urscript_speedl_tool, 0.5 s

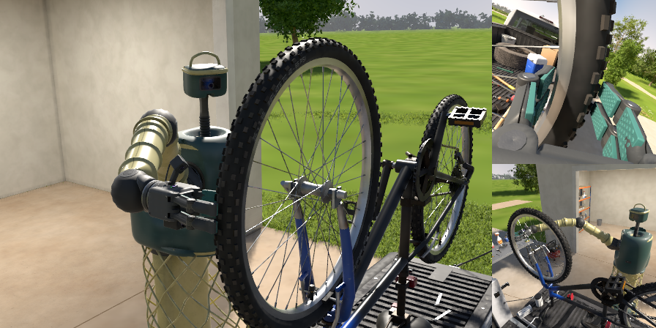R -48 310 854, 80 0 -60, -60 -10 -80, 61. Camera 1037, -1 25 97, 100 2 0

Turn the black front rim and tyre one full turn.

speedl(in_tool([0.033, -0.002, -0.002, 0.00, -0.01, -0.11]), a=5)
rq_move(127)
